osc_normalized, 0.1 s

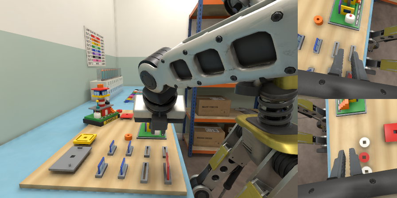R 380 -232 126, -8 49 -87, 98 17 0, 10. L 355 163 103, 3 -61 -79, -100 -4 -1, 17. Base. Camera 349 543 274, 8 -97 -22, -100 -8 0

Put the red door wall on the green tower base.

[0.000, 0.000, 0.000, 0.000, 0.000, 0.000, 0.81, -0.045, 0.117, -0.026, 0.000, 0.000, 0.000, 0.69, 0.000, 0.000, 0.000]
